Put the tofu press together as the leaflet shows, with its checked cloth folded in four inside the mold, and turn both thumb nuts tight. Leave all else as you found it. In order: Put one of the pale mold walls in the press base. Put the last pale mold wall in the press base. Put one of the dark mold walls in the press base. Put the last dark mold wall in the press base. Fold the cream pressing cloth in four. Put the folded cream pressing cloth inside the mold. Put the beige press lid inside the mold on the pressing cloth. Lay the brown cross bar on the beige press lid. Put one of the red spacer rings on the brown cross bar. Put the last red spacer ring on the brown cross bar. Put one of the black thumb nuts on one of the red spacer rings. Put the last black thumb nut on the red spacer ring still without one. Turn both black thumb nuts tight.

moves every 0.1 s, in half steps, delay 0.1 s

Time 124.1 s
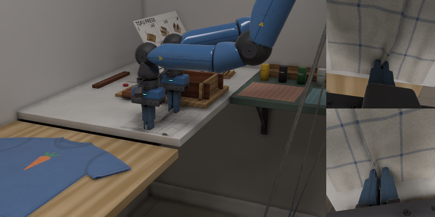C518 R508624619499600500412499547010e585544625 L488624579499600500589500453003e560555546

R500504500500500500497
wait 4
R502504500500500500508
R502504500500500500490 L500502500500500500490
R500502500 L498498500
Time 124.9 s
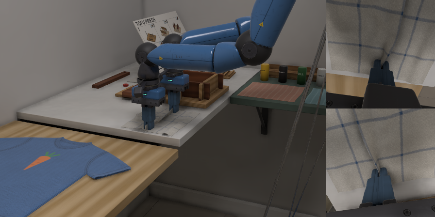C518 R508624618500600500412500547002e585544625 L488624579499600500589500453003e560555546

R498498502 L496494501
R491476505 L489474506
R480450509 L480448511
R474434510 L476432514
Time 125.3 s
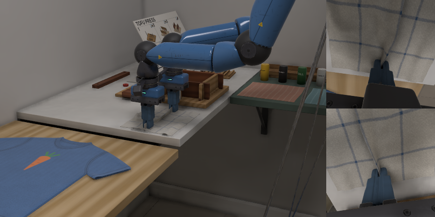C518 R507622619500600500412500547002e585544625 L486622579499600500589500453003e559555547

R470426512 L473426516
R468424513 L471424518
R469426516 L471424518
R474430512 L473430516
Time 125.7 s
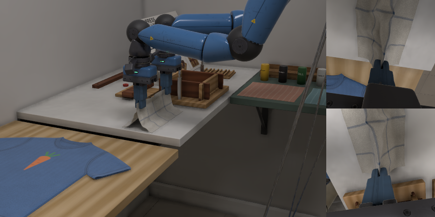C518 R501606622500600500412499547002e581541626 L481606583499600500589501453003e553552549

R478436509 L478438513
R485458506 L487460508
L495484503
hold
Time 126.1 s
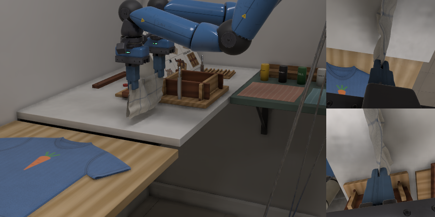C518 R496593624500600500412500547002e576537627 L476593586499600500589501453003e547548553

hold
hold
L500500500
hold
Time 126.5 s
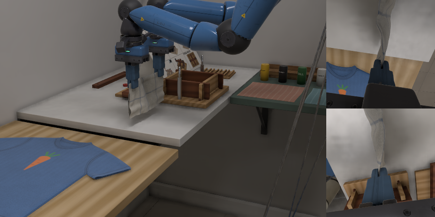C518 R496593624500600500412500547002e576537627 L476593586499600500589500453003e547548553

L498500500
hold
hold
hold
